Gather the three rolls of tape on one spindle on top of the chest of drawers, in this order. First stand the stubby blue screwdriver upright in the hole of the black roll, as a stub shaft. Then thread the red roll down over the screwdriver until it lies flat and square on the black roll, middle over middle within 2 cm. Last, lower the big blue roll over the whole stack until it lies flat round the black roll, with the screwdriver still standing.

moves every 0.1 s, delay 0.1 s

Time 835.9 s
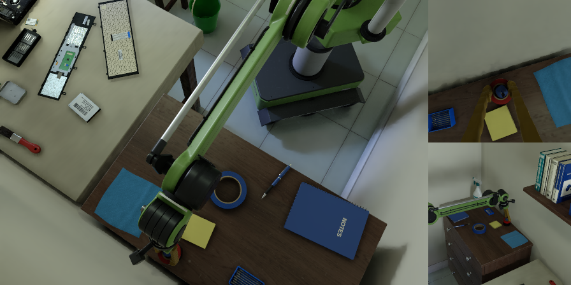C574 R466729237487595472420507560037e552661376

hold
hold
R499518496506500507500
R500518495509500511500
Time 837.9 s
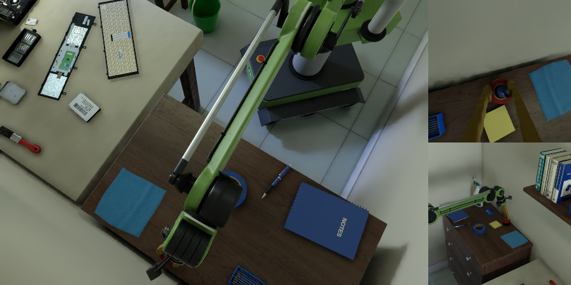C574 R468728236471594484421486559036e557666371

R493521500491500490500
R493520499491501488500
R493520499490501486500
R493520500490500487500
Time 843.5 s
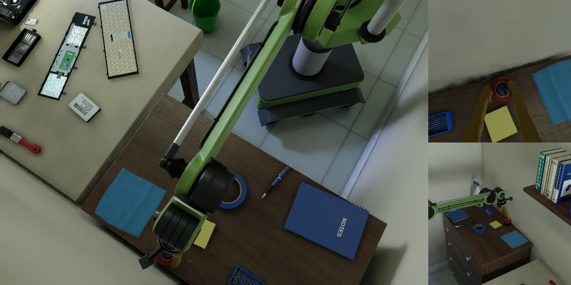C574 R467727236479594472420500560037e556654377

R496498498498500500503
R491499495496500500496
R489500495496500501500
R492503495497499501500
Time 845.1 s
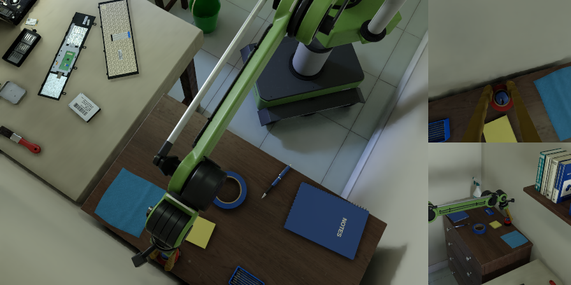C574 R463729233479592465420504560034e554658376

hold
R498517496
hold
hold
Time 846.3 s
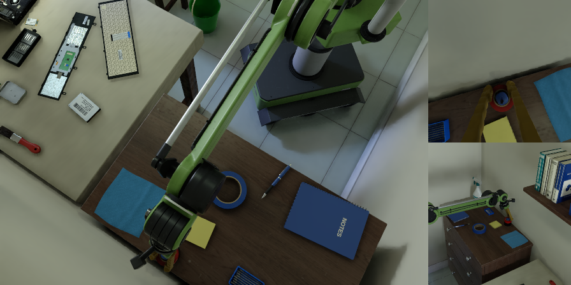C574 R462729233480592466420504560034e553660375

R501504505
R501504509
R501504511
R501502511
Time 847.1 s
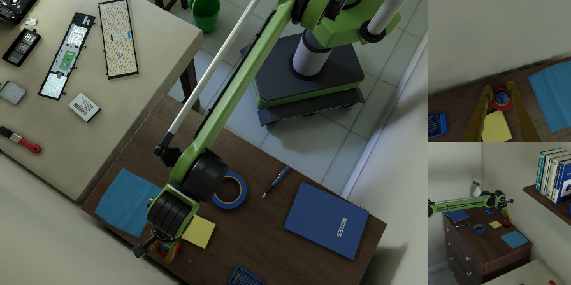C574 R463727238479592466420503560033e555648380

hold
R501499500
hold
hold
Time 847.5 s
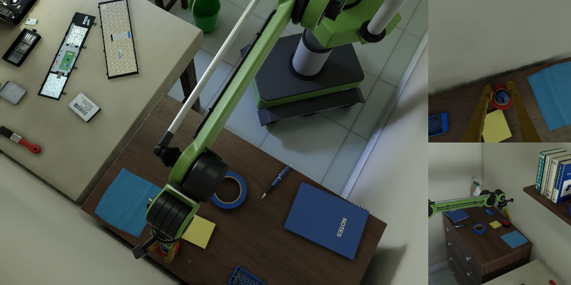C574 R463726239479592467420503560033e555648380

hold
R502500502501500497505
R503500504503500494503
R502502504503500493500
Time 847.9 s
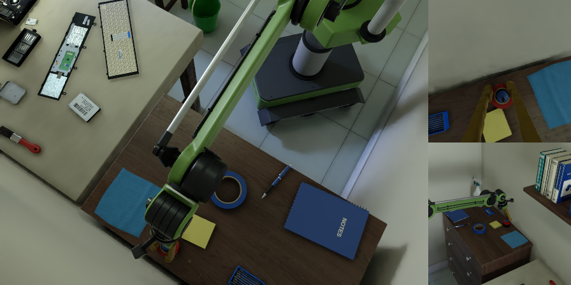C574 R463726239481593468420504560034e555649380

R502504503503500495500
R501508502502500497500
R501512500
R500513499
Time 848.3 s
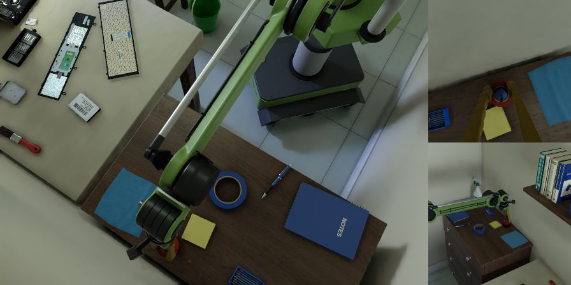C574 R464729240487595471420508560036e552656378

R500516498
R500517498
hold
hold
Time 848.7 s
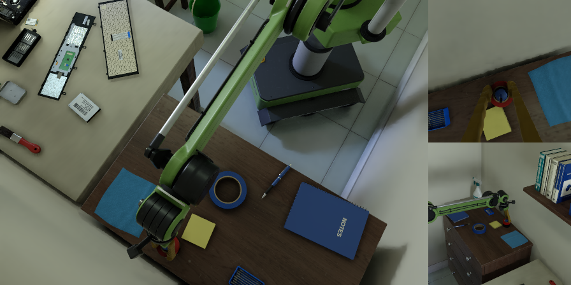C574 R464729240488595471420508560036e552656378

R499518498496500494500
R498518499494500491500
R499518498499500498500
R502517497507500508500
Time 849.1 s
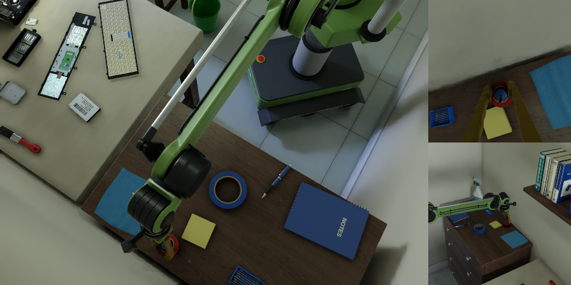C574 R463729240495594465421517559036e550655380

R503517496512500514500
R504517495514500516500
R504518494514500517500
R503519494512500516500
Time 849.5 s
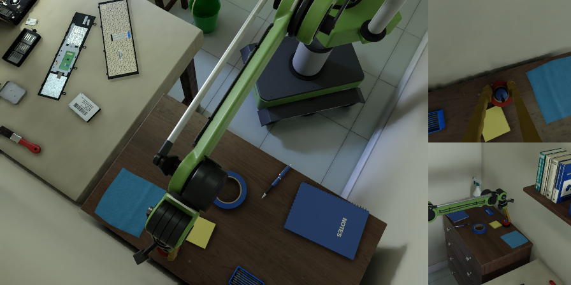C574 R465729240478595478420496560036e554657376

R501520495505500506500
R498521497497500495500
R494520499492500489500
R494518498490500488500
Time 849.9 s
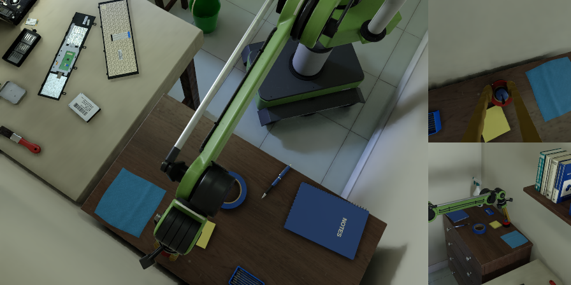C574 R465729240478595478420496560035e556659375

R494518499490501486500
R495518500490501487500
R497519499498500496500
R500518497506500507500
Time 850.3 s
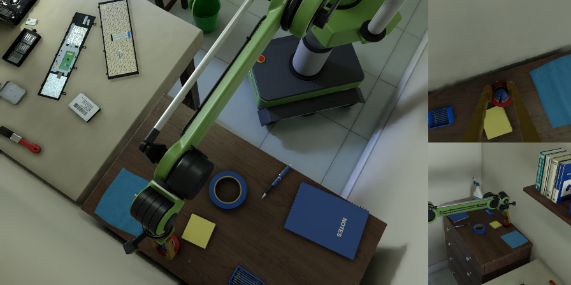C574 R463729241493594466421516559035e550655380

R502518495510500512500
R503518494511500514500
R503518493513500516500
R503519494512500516500
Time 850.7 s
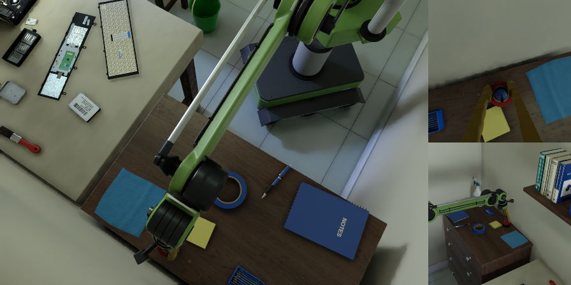C574 R465729240478595478420495560036e554657376

R501519495506500508500
R499520496498500498500
R495519498494500492500
R496518498494500492500
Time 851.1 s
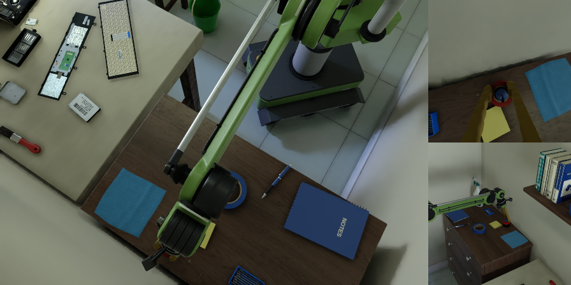C574 R465730240475595480420492560035e557658374

R497517496497500496500
hold
hold
R497517497496500495500
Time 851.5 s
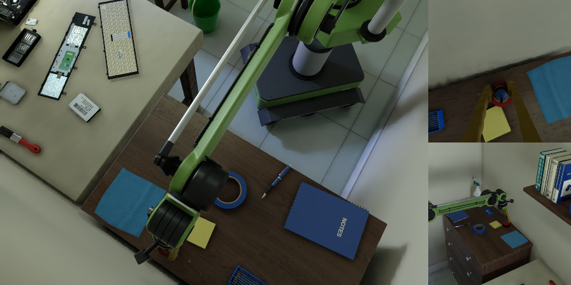C574 R465730240481595476420499560036e554657376

R496517497493500490500
R495518498491500488500
R496518498492501489500
R498519497498501498500
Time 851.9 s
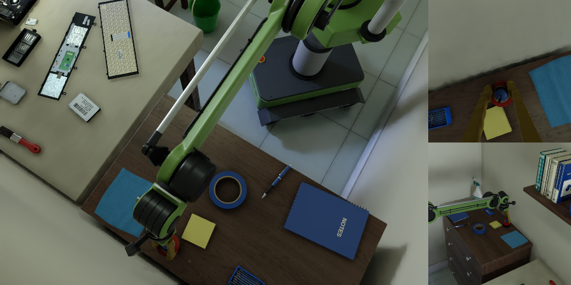C574 R464730241492594467421514559035e551656379

R500519495506500507500
R501518494510500512500
R502518494511500514500
R503518494513500517500
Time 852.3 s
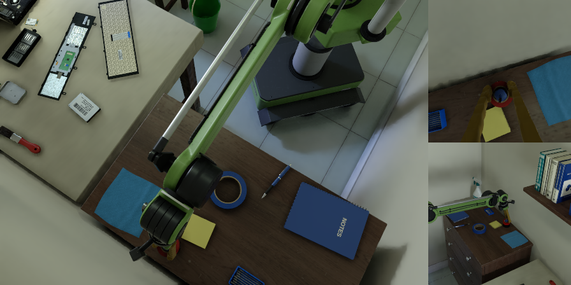C574 R464730240482595475420501560037e553657377

R503519494512500516500
R501520494504500505500
R498521496496500494500
R494520500491500488500
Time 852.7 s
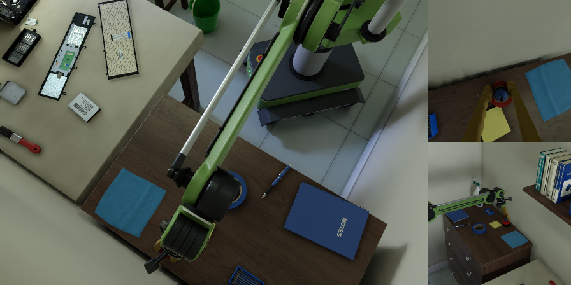C574 R465730239473595482421489560035e557660373

R496518499490500487500
R495518498490500487500
R496518498490500487500
R497519497497500496500
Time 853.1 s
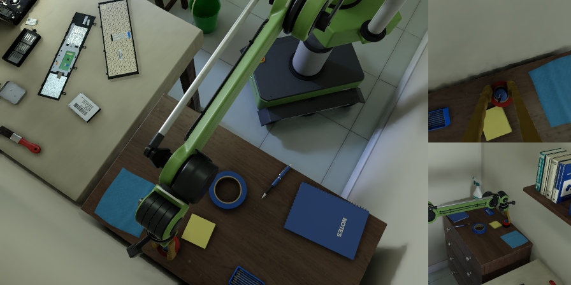C574 R464730240491594468421512559035e551656378

R499519496505500506500
R502518495510500512500
R502517494511500514500
R503518493512500516500
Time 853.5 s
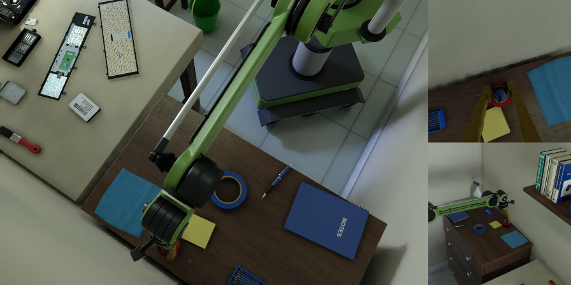C574 R464730240482595475420500560037e553657377

R503519494511500515500
R501519495504500505500
R499520496496501494500
R495519499491501488500
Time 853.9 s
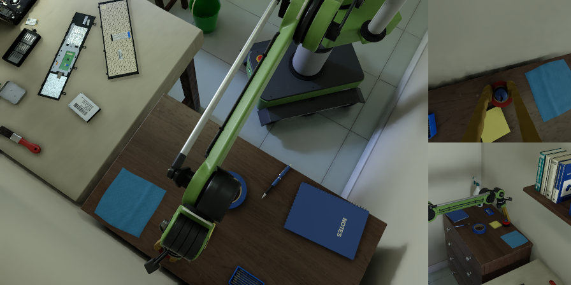C574 R465730239473595482420489560035e557660373

R496518498490500487500
R496517498490500486500
R496518498490500486500
R497518498497500496500
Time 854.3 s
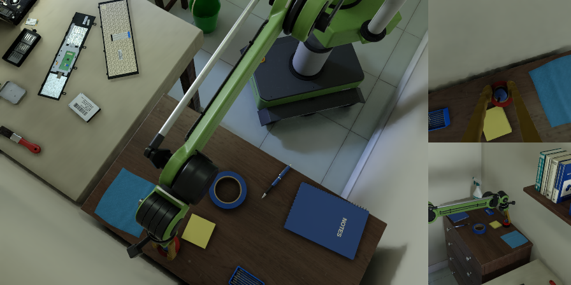C574 R464730240491594469421512560035e551657378

R500519496505500507500
R503518494510500512500
R502517494510500513500
R503517494511500515500
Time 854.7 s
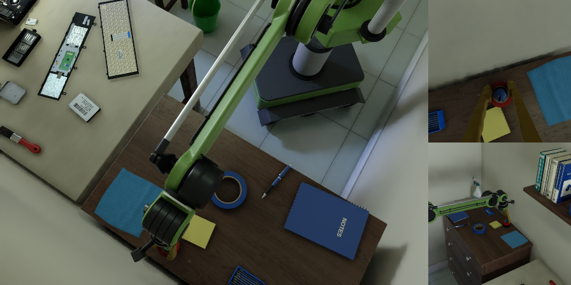C574 R464730240482595476420500560036e553658377

R502518494511500515500
R501519495504500505500
R499520497496500494500
R495519499491500488500
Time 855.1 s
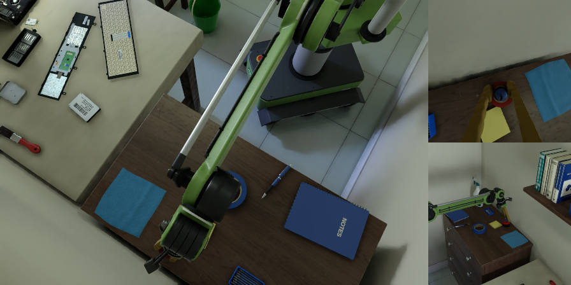C574 R465730239473595482421489560035e557660373

R496518498490500487500
R496517498489500486500
R496518498490500486500
R497518498496501494500
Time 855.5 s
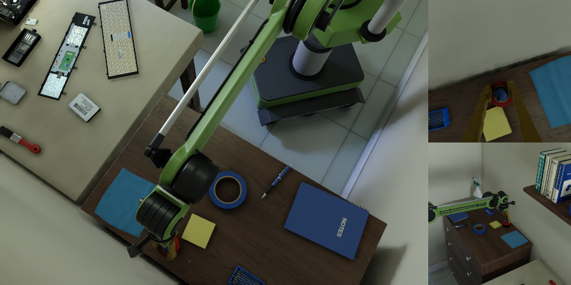C574 R464730240491594468420512559035e552656378

R499519497503501503500
R502518495507500508500
R501517496507500508500
R501516496504500506500
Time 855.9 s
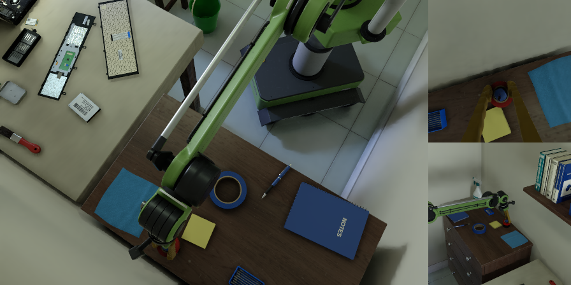C574 R464731240485595473420505560036e552657378

R500516496502500503500
hold
hold
R501517496505500506500
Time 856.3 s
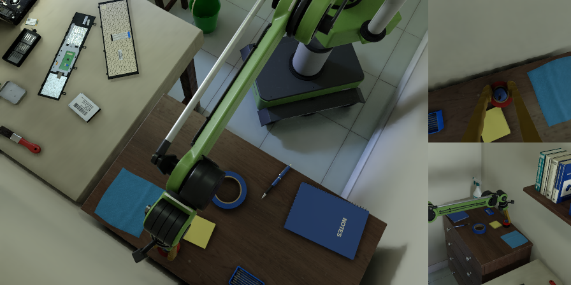C574 R464731240482595475420501560036e553657377

R502517496508500511500
R503518496510500513500
R502519497509500512500
R501519497503500503500
